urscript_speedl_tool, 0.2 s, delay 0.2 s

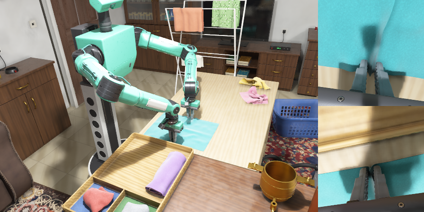R 20 874 1114, 1 100 0, -87 0 49, 11. L 140 874 1332, 0 100 0, -87 0 49, 13. Base. Camera 1668, -3 51 86, 100 7 0

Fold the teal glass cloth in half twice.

speedl(in_tool([0.000, 0.005, 0.002, 0.00, 0.00, 0.00]), a=5) # right
rq_move(230) # right
speedl(in_tool([-0.002, 0.000, 0.002, 0.01, 0.00, -0.01]), a=5) # left
rq_move(238) # left
set_base([0.000, 0.000, 0.00])
